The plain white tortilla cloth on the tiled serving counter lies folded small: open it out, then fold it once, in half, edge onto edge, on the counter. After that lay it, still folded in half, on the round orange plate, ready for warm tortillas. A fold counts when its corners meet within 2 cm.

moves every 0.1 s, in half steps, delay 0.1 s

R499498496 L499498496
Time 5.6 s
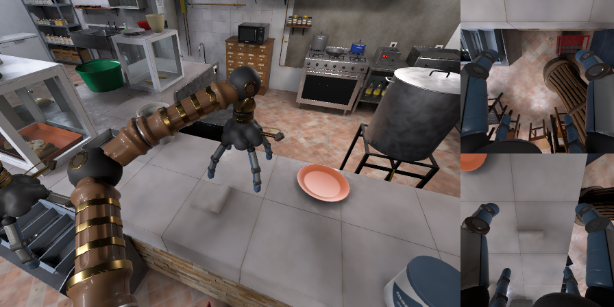C540 R510618373500600500408500460196t500390679i609500679m500609679r391500679e422583330 L367631324500600500592500540195t500610679i610500679m500390679r390500679e286589265

Ri503500499r497500499
Ri513500494r487500494
Ri523500489r477500489
Ri526500486r474500486
Ri522500486r478500486
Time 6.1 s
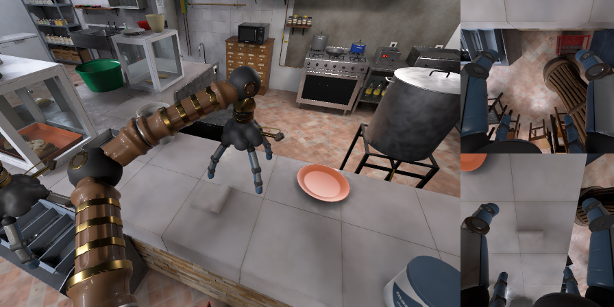C540 R510618373500600500408500460196t500390679i625500672m500609679r375500672e422583330 L367631324500600500592500540195t500610679i610500679m500390679r390500679e286589265

Ri516500488r484500488
hold
hold
hold
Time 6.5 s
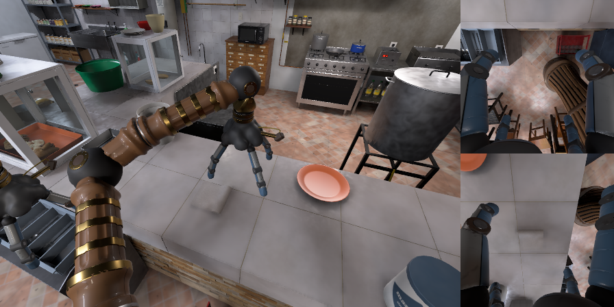C540 R510618373500600500408500460196t500390679i646500658m500609679r354500658e422583330 L367631324500600500592500540195t500610679i610500679m500390679r390500679e286589265

Li503500499r497500499
Li513500495r487500495
Li523500489r477500489
Li529500483r471500483
Li523500484r477500484
Li514500489r485500489
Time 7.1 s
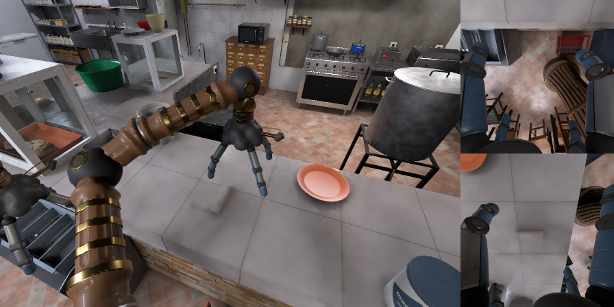C540 R510618373500600500408500460196t500390679i646500658m500609679r354500658e422583330 L367631324500600500592500540195t500610679i631500669m500390679r369500669e286589265

Li508500494r492500494
hold
Rt500501500
R503496503501498496500t500506500m500494500
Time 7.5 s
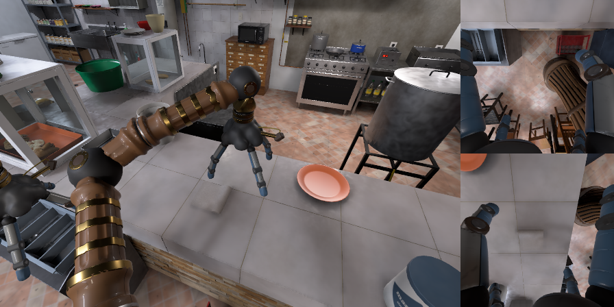C540 R510618373500600500408500460196t500390679i646500658m500609679r354500658e422583330 L367631324500600500592500540195t500610679i645500658m500390679r354500657e286589265

R507494513500498489500t500512500m500489500e494500497
R510492524500496480500t500512500m500489500e486494492
R513492535501492473500t500509500m500489500e480494489
R519490541501492467500t500506500m500489500e476502488
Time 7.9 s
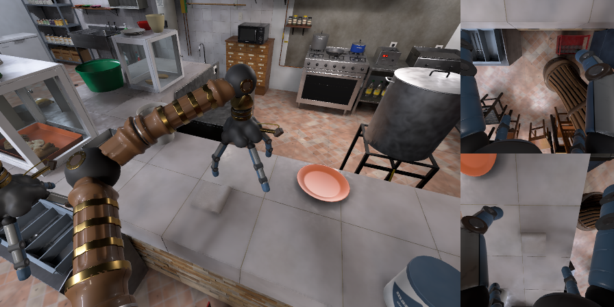C540 R512618378511599500410509457176t500403679i646500658m500598679r354500658e419581329 L367631324500600500592500540195t500610679i646500658m500390679r355500659e286589265

R520490545501492465500t500504500m500489500e483518495
R522490546501490465500t500505500m500489500e486542500
R522490546501490465500t500507500m500489500
R523490548501490465500t500508500m500489500
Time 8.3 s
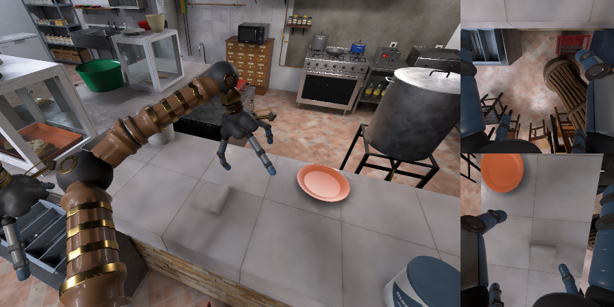C540 R518615389535594501418531451157t500409679i646500658m500585679r354500658e417588328 L367631324500600500592500540195t500610679i646500658m500390679r355500659e286589265

R522492546502490463500t500508500m500489500 L500500497
R523492545502490463500t500508500m500489500
R523492545501490465500t500508500m500489500
R523492545501490465500t500508500m500488500
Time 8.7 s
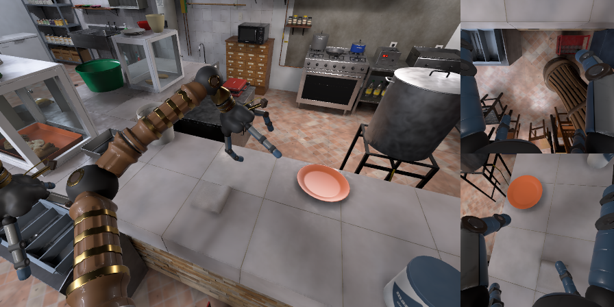C540 R523614399556583504431549447136t500418679i646500658m500574679r354500658e416597329 L367631324500600500592500540195t500610679i646500658m500390679r355500659e286589265

R523494545501490465500t500508500m500488500
R524492546502490463500t500508500m500488500
R524492546502490463500t500510500m500487500
R524492544501490465500t500511500m500487500
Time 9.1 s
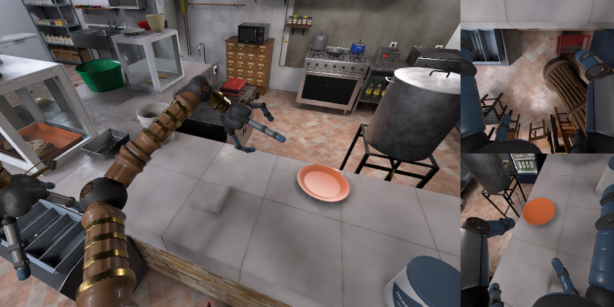C540 R530611412578562510453567442110t500429679i646500658m500558679r354500658e418612330 L367631324500600500592500540195t500610679i646500658m500390679r355500659e286589265

R524494544501490465500t500512500m500487500
R526492545501490465500t500512500m500487500
R526494545501490465500t500513500m500487500
R526494545501490465500t500513500m500492500
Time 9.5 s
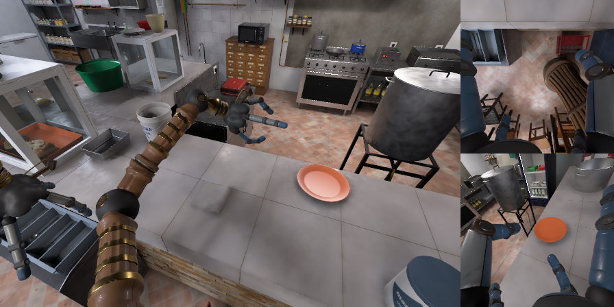C540 R536610422589543514473575439084t500442679i646500658m500545679r354500658e422622330 L367631324500600500592500540195t500610679i646500658m500390679r355500659e286589265

R526492545501490465500t500513499m500493499
R526492545502490463500t500513499
R527492544502488463500t500506499m500498499
R527492544501488465500t500505498i498500501m500489496r502500501
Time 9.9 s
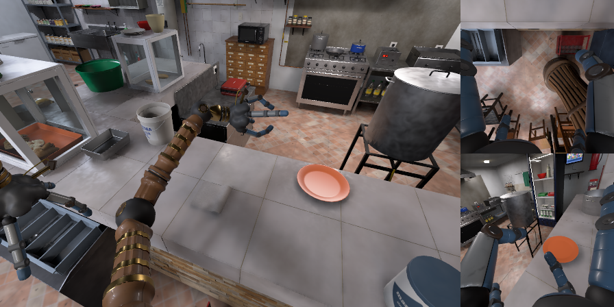C540 R542608433596518521498579439058t500458679i646500658m500536679r354500658e431634331 L367631324500600500592500540195t500610679i646500658m500390679r355500659e286589265

R527492544501490465500t500501500i500500499m500499500r500500499
R527494544501490465500t500503501i501500499r499500499
R527492544500490463500
R527490544500488463500t500503501
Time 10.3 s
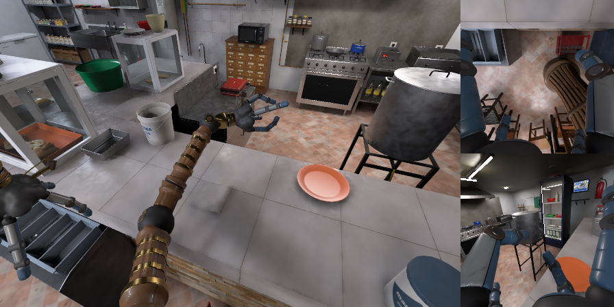C540 R549605446595489528526575440050t500463679i646500657m500533678r354500657e449646332 L367631324500600500592500540195t500610679i646500658m500390679r355500659e286589265

R529492545501488465500t500506497i497500503m500490496r503500503
R529492542501490465500t500513494i493500506m500480491r507500506
R529490542500490463500t500500501i500499500m500502501r500500499
R529490542501488465500t500496503i502500498r498500498
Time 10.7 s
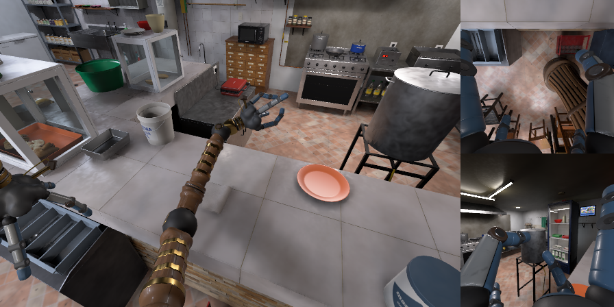C540 R554603457587465535549565442029t500473675i643500661m500521673r358500661e468649334 L367631324500600500592500540195t500610679i646500658m500390679r355500659e286589265

R527490541500488466500
R523490534500490472500
R519490521501494479500
R511490508500496486500
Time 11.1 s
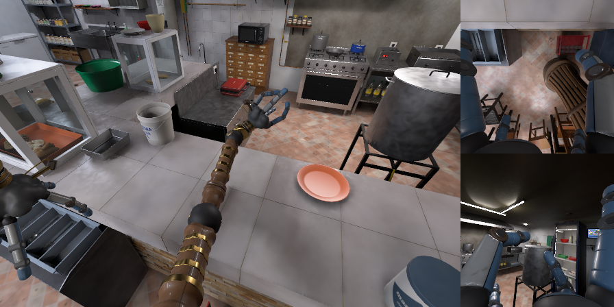C540 R559602467574446540566552446048t500466679i646500658m500534679r354500657e485639337 L367631324500600500592500540195t500610679i646500658m500390679r355500659e286589265

hold
hold
hold
hold
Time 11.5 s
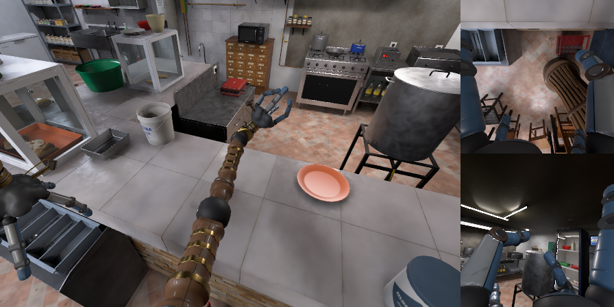C540 R561602468572443541569549447049t500466679i646500657m500534679r354500657e487638337 L367631324500600500592500540195t500610679i646500658m500390679r355500659e286589265

hold
R500494492
hold
R499490493497500497500
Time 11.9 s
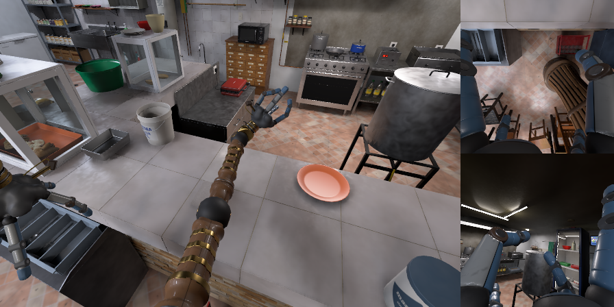C540 R561602468572443541569549447049t500466679i646500657m500534679r354500657e487638337 L367631324500600500592500540195t500610679i646500658m500390679r355500659e286589265

R499488496496500496500
R500486497493502496500
R501482499490502493500
R501478501489502492500
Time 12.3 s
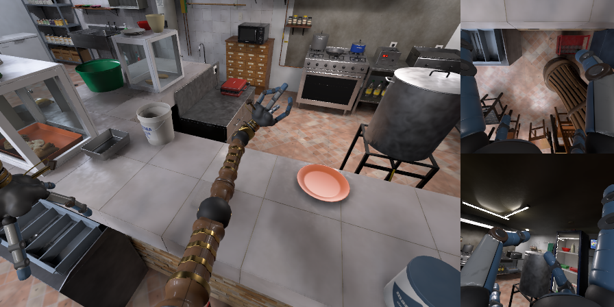C540 R561600470570443543570544444049t500466679i646500657m500534679r354500657e488638337 L367631324500600500591500540195t500610679i646500658m500390679r355500659e286589265

R503476503487502490500
R503472503484504487500
R503470506481504485500e518486498
R501466507480504483500e524488498
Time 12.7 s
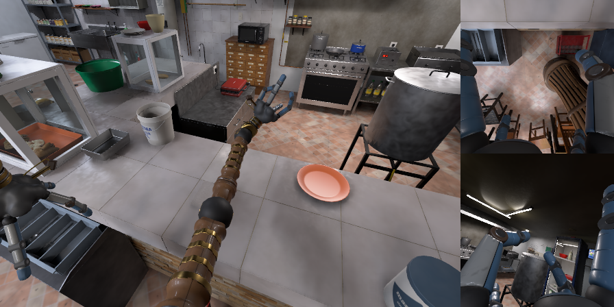C540 R562595472566442547572531438049t500466679i646500657m500534679r354500657e489638337 L367631324500600500592500540195t500610679i646500658m500390679r355500659e286589265

R501464507479504482500
R500462508476504479500
R496460510474506478500
R493460510473506473500e521488501
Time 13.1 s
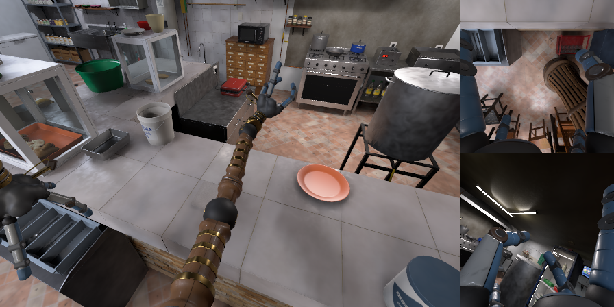C540 R563587476560442555572509431049t500466679i646500657m500534679r354500657e493638336 L367631324500600500592500540195t500610679i646500658m500390679r355500659e286589265

R490458510473506471500e527488498
R492460509471508469500e525490497
R487458510470508465500e524490498
R483460511469506464500e523492497
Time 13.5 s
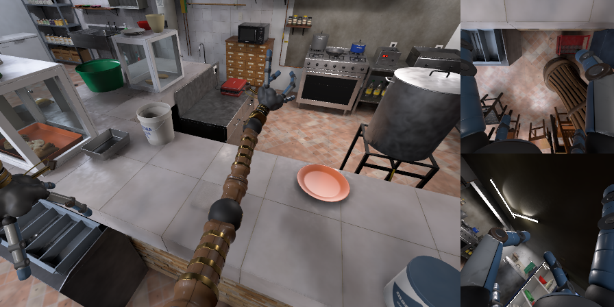C540 R560579480550442564565477428049t500466679i646500657m500534679r354500657e497638335 L367631324500600500592500540195t500610679i646500658m500390679r355500659e286589265

R479460510469508461500e524490496
R475462509468508458500e527490496
R472464506468508455500e530494493
R469468506468508452500
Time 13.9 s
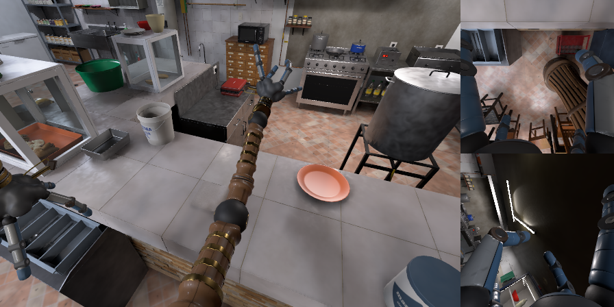C540 R556571484538445575547442434049t500466679i646500657m500534679r354500657e501638334 L367631324500600500592500540195t500610679i646500658m500390679r355500659e286589265

R466472506470506451500
R465472507468504449500
R469472509467500451500
R473474507466496452500e551462494
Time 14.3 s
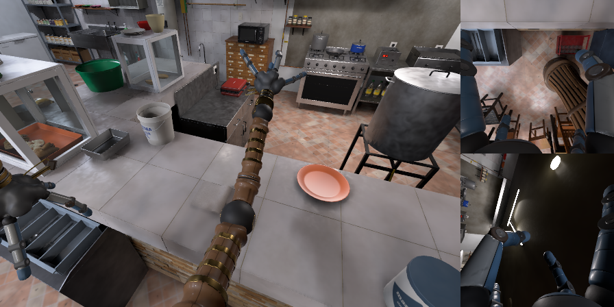C540 R548566487522454586515415450049t500466679i646500657m500534679r354500657e506637332 L367631324500600500592500540195t500610679i646500658m500390679r355500659e286589265

R477480506466492455500e545456494
R472484506463484458500e554442494
R482488499464480468500e556434491
R489498492464478473500e552430490
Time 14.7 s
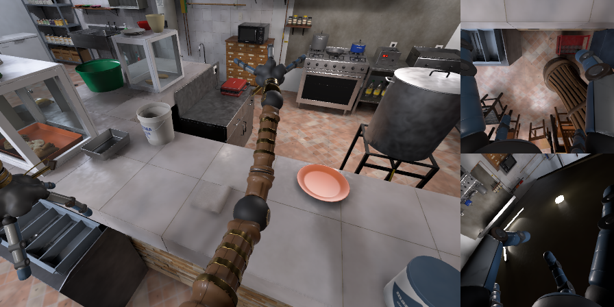C540 R543564491504473596489404474049t500466679i646500657m500534679r354500657e516630331 L367631324500600500592500540195t500610679i646500658m500390679r355500659e286589265

R487520490462478473500e547430487
R483566492457478472500e538440490
R486614492452480472500e528454488
R497638486449484472500e518462493
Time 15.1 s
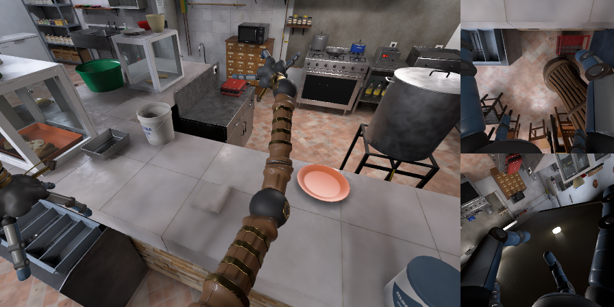C540 R539576490486504599470405500049t500466679i646500657m500534679r354500657e527618328 L367631324500600500592500540195t500610679i646500658m500390679r355500659e286589265

R514640472449488472500e520462494
R528638457449490475500e517464494
R543632444450492479500e516462496
R553624432450492482500e513460496
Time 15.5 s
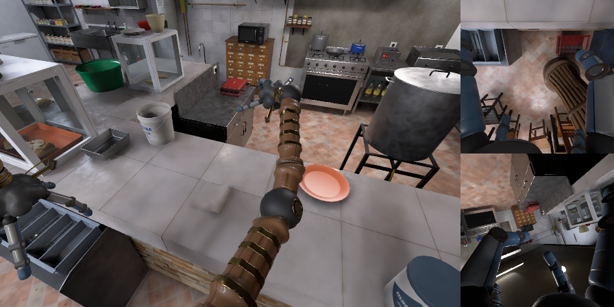C540 R544614482483547586449421533049t500466679i646500657m500534679r354500657e536612323 L367631324500600500592500540195t500610679i646500658m500390679r355500659e286589265

R563614422450494482500e506462500
R567602415452496483500e501466501
R570592409455498486500e504466501
R571582405456500488500e503468500
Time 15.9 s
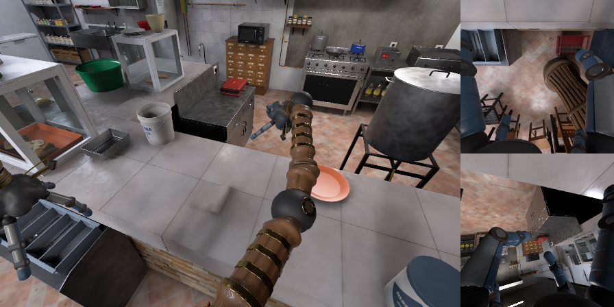C540 R559640464488576564439444555049t500466679i646500657m500534679r354500657e542608319 L367631324500600500592500540195t500610679i646500658m500390679r355500659e286589265

R573570400457500489500e499468501
R573558397459502490500e496470504
R568546399462504493500e494472506
R564538400465504493500e493478510
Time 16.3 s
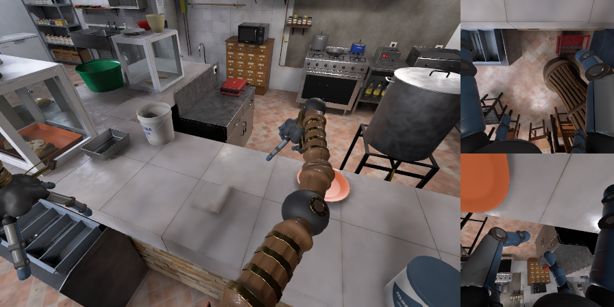C540 R576655442495592539436467569049t500466679i646500657m500534679r354500657e546604315 L367631324500600500592500540195t500610679i646500658m500390679r355500659e286589265

R559528406469504495500e490480510 Le504500504
R554522410470504496500e487480510
R550516415473504496500e489482511
R542510423477504497500e490484513
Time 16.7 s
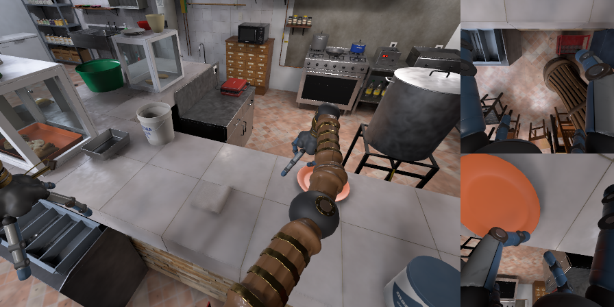C540 R589661422498598518437485576049t500466679i646500657m500534679r354500657e549602312 L367631324500600500592500540195t500610679i646500658m500390679r355500659e286589265

R536506432479506499500e486490511
R531502437482506499500e486490514 Le506504506
R524504447484504499500e483490514
R519500457489504497500
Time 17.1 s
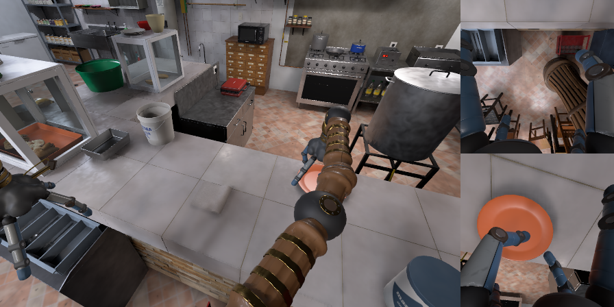C540 R596663410500600506439495579049t500466679i646500657m500534679r354500657e551600311 L367631324500600500591500540195t500610679i646500658m500390679r355500659e286588265

R510496467492502500500
R507500473494502500500
R501496484
hold
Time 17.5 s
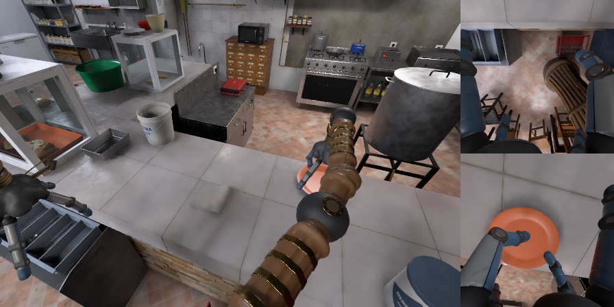C540 R599663404500600501440499580049t500466679i646500657m500534679r354500657e552600310 L367631324500600500592500540195t500610679i646500658m500390679r355500659e286589265

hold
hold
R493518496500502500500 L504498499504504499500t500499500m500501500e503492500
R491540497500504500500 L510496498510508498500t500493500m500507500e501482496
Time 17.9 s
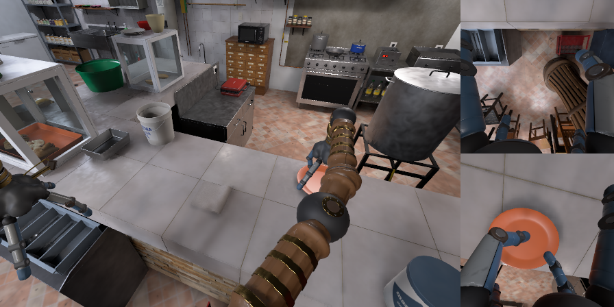C540 R599663404500600500440500580049t500466679i646500657m500534679r354500657e552600310 L367631324500600500592500540195t500610679i646500658m500390679r355500659e286589265

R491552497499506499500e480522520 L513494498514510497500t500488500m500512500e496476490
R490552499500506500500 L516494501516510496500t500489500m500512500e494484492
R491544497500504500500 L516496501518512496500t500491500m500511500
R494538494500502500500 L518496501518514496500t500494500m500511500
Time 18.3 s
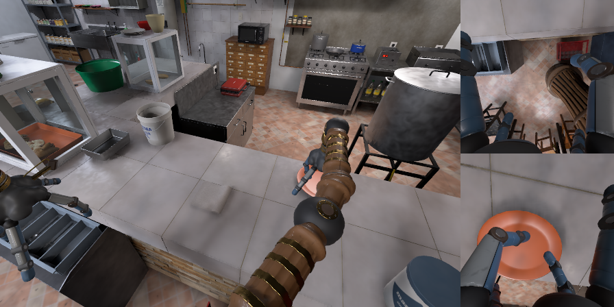C540 R598676405500600499444500583049t500466679i646500657m500534679r354500657e551605311 L371630326502599511594494532175t500597679i646500658m500403679r355500659e284584262

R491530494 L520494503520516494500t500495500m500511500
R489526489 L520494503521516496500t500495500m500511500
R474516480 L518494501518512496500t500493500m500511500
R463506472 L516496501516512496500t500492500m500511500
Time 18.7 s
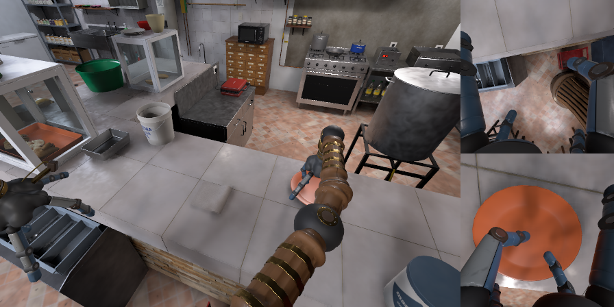C540 R596683404500600499444501583049t500466679i646500657m500534679r354500657e552610309 L376629328507597525597488520155t500590679i646500658m500416679r355500659e282586260

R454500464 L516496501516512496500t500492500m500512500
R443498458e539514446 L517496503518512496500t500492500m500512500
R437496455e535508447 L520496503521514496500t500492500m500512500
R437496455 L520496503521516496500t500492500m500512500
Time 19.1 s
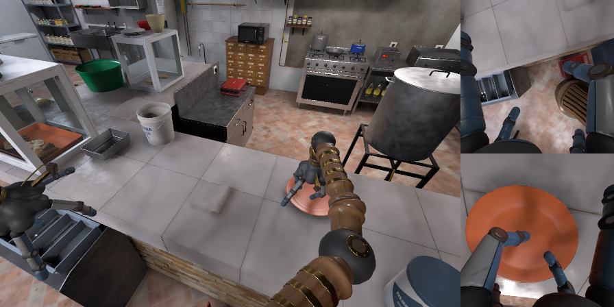C540 R585684396501600500444501583049t500466679i646500657m500534679r354500657e564614295 L380628329513592536598483508131t500580679i646500658m500429679r355500659e280589259

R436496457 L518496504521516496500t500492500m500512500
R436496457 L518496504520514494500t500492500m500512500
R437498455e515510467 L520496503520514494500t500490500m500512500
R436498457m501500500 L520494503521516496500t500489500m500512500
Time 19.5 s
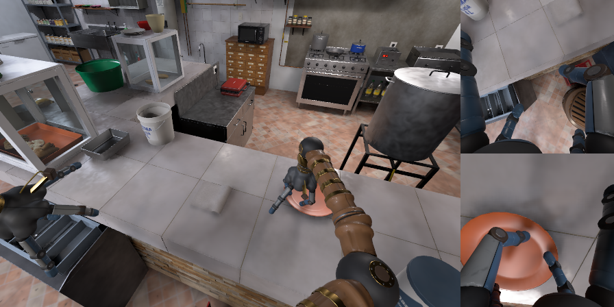C540 R569683386501600500445500583048t500466679i646500657m499533678r354500657e571617281 L386627331522584549598479492104t500569679i646500658m500445679r355500659e277595257

R436498457 L518494504520516497500t500488500m500513500
R436498457 L518496504518514496500t500488500m500512500
R437498455e507512479 L520498505520514494500t500487500m500506500
R436498454e505508483 L520496505521516496500t500487500m500504500
